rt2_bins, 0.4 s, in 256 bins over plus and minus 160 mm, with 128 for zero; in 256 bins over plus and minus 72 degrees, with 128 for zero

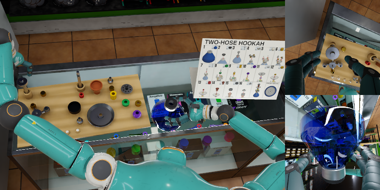R 407 32 83, 8 90 -42, -100 8 -2, 97, tips 0 -55 146, 12 66 147, -12 52 147. L 344 692 165, 1 0 -100, 64 -77 0, 61, tips 0 40 146, 12 -38 146, -12 -38 146. Base. Camera -257 95 1190, 54 6 -84, 22 -97 7

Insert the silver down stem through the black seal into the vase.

0 128 128 128 128 128 128 89 128 128 128 128 128 128 128 128 128 129 127 106 128 128 128 149 128 124 128 128 132 128 128 132 128 128 128 128
